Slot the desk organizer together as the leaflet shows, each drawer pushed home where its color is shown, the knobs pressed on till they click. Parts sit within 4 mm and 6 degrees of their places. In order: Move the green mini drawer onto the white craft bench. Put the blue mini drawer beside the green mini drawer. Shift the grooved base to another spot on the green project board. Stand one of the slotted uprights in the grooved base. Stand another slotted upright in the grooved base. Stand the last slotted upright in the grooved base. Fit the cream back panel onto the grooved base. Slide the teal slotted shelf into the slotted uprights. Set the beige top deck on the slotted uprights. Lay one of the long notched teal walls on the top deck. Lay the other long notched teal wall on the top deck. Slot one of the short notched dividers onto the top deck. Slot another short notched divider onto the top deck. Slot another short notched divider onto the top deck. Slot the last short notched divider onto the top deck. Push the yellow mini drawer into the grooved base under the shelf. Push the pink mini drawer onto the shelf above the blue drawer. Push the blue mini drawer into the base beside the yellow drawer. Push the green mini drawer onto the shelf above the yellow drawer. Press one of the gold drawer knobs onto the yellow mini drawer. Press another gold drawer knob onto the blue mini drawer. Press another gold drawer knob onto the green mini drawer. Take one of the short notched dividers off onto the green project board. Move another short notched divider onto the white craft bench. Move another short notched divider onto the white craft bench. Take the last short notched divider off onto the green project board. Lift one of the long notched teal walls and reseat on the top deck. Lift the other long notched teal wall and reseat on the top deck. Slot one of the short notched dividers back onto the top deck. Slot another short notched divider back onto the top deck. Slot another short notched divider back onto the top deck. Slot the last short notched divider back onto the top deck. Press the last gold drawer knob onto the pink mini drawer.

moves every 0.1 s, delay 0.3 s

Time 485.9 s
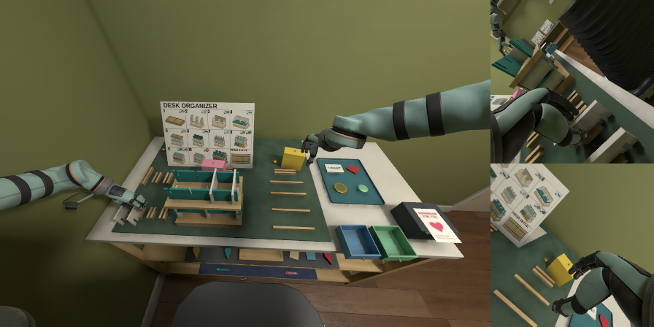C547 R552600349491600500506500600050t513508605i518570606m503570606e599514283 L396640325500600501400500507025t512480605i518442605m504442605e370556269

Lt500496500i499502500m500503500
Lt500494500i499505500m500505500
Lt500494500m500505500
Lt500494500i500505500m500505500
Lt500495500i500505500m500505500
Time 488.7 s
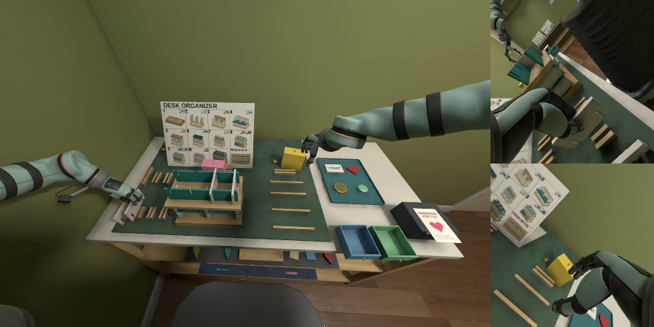C547 R552600349491600500506500600050t513508605i518570606m503570606e599514283 L399629326500600501400500507001t513467605i517454605m503454605e368550266

L521461498t501485495
L522461499
L524462500
L524464501
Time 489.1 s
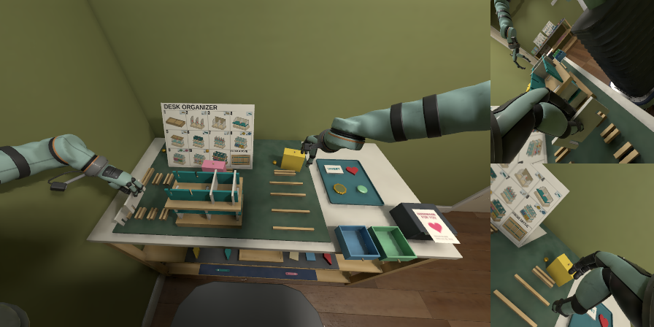C547 R552601350491600500506500600050t513508605i518570606m503570606e599515284 L407614326500600501400499507001t513467605i517454605m503454605e368542264

L524466502
L527469502
L530473501
L534480501
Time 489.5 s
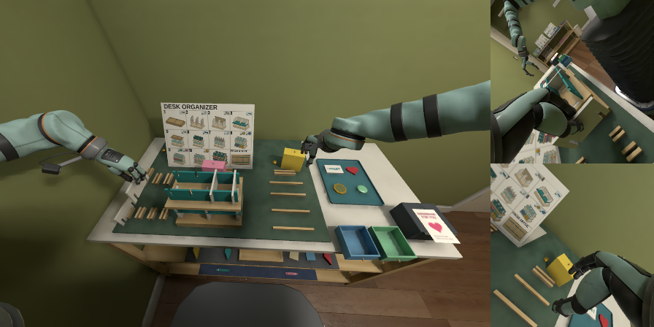C547 R552601350491600500506500600050t513508605i518570606m503570606e599515284 L417597326500600501400499507001t513467605i517454605m503454605e369537264

L539487501
L542493501
L542497501
L539499501
